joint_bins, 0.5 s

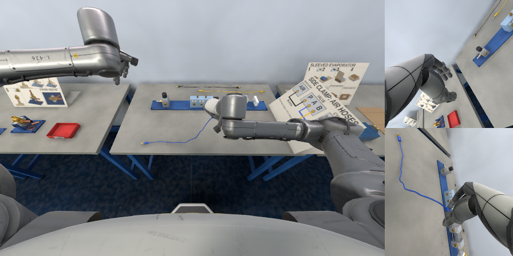R joints 50 47 -67 134 21 -85 39, 560 -109 232, 29 -31 -91, 72 69 0, 0, tips 18 41 123, 19 64 123, 7 49 68, -11 47 60. L joints 77 71 -69 128 53 -96 64, 622 303 405, 0 42 -91, -100 0 1, 42, tips 14 -22 134, 25 -80 136, 6 -80 135, -11 -81 131. Torso joints 844. Base. Head 0 53. Camera 131 1 713, 59 0 -80, 0 -100 0

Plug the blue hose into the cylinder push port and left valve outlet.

128 128 128 128 128 128 128 0 128 128 127 128 128 128 128 128 128 128 128 128 128 128 128 128 128 128 128 105 128 128 128 128 128 128 128 128 128 128 128 128 128 128 128 128 128 128
